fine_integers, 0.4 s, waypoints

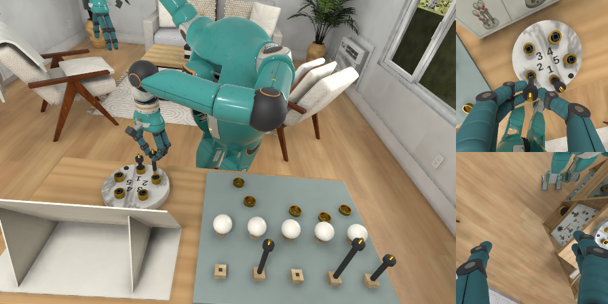R 353 -304 325, 0 0 -100, 0 100 0, 126, tips 0 -75 146, 12 74 147, -12 74 147. L 433 172 146, 0 0 -100, 40 -92 0, 15, tips 0 16 145, 12 -16 146, -12 -16 146. Base. Camera 697 741 646, -56 -55 -62, -75 65 10
35282,-30446,32542,17,31391,27,12610,0,-7490,14558,1151,7365,14673,-1151,7365,14673,43338,17181,14643,-30739,-6351,-11,1491,0,1597,14473,1152,-1571,14635,-1152,-1637,14594,0,0,0

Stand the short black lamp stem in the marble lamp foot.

35286,-30456,32544,16,31390,28,12610,0,-7487,14560,1152,7360,14675,-1151,7360,14675,43268,17184,13606,-30699,-6215,-142,35,0,220,13944,1151,-403,14226,-1152,-494,14198,15,9,-2
